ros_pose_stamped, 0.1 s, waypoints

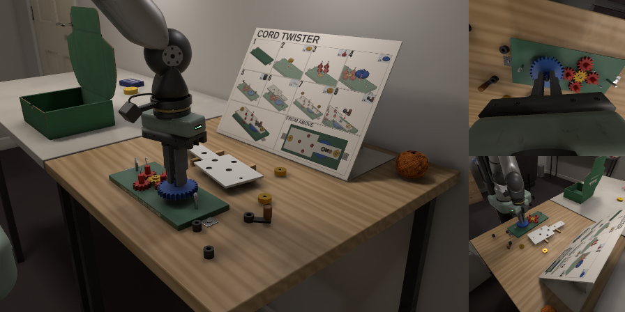R 415 -115 53, 0 0 -100, -27 96 0, 11. Camera 49 -727 383, 59 72 -38, 77 -64 -2
pose: {position: {x: 0.4153, y: -0.1152, z: 0.0532}, orientation: {x: -0.135, y: 0.991, z: 0.001, w: 0.000}}
gripper: {position: 0.0106}

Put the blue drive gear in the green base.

pose: {position: {x: 0.4153, y: -0.1152, z: 0.0412}, orientation: {x: -0.127, y: 0.992, z: 0.001, w: 0.002}}
gripper: {position: 0.0000}
